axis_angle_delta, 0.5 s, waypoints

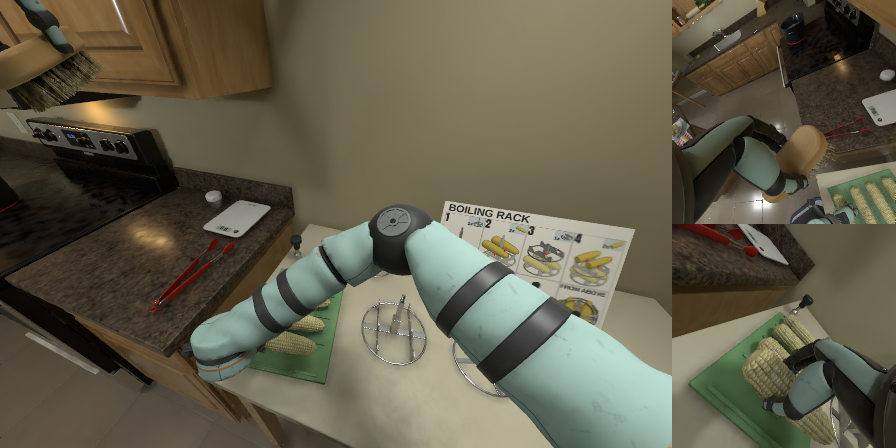R 382 125 939, -1 1 -100, 96 -27 -1, 32, tips 12 16 104, 18 60 105, 3 61 105. L 416 266 1449, 18 -30 -94, 1 -95 31, 37, tips 14 -13 105, 18 -62 105, 4 -63 105. Base. Camera 118 -5 1446, 80 -7 -60, -8 -100 1

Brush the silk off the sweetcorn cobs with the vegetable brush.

right position: -0.1 -0.1 -4.3; rotation: -0.77 -0.62 0.16 0.5; gripper: 1.7; thumb: 0.5 4.1 -1.7; index: -0.1 -2.7 -1.1; middle: 0.1 -1.6 -0.6
left position: 0.1 -0.1 0.0; rotation: 0.98 -0.10 -0.17 0.1; gripper: 2.3; thumb: 0.2 -3.1 -0.9; index: -0.1 2.0 -0.7; middle: 0.0 0.8 -0.2
base: 0.0 0.0 0.0
